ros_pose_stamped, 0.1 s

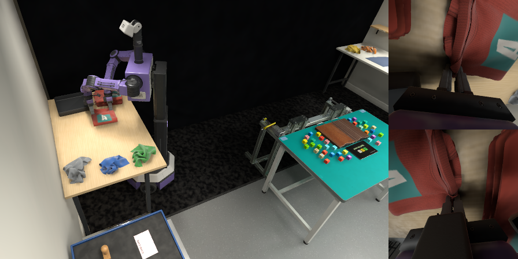R 327 -55 822, -5 15 -99, 36 -92 -16, 8. L 466 11 820, -15 31 -94, -42 84 34, 13. Base. Camera -214 1806 2219, -9 -75 -65, -100 4 8
right_pose: {position: {x: 0.3266, y: -0.0549, z: 0.8215}, orientation: {x: -0.980, y: -0.185, z: 0.012, w: 0.079}}
right_gripper: {position: 0.0080}
left_pose: {position: {x: 0.4658, y: 0.0114, z: 0.8197}, orientation: {x: 0.226, y: -0.959, z: -0.169, w: 0.038}}
left_gripper: {position: 0.0131}
base: {forward: 0.0000, left: 0.0000, turn_left: 0.000}

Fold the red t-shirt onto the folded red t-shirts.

right_pose: {position: {x: 0.3267, y: -0.0553, z: 0.8199}, orientation: {x: -0.980, y: -0.184, z: 0.014, w: 0.078}}
right_gripper: {position: 0.0049}
left_pose: {position: {x: 0.4668, y: 0.0111, z: 0.8172}, orientation: {x: 0.226, y: -0.959, z: -0.169, w: 0.038}}
left_gripper: {position: 0.0070}
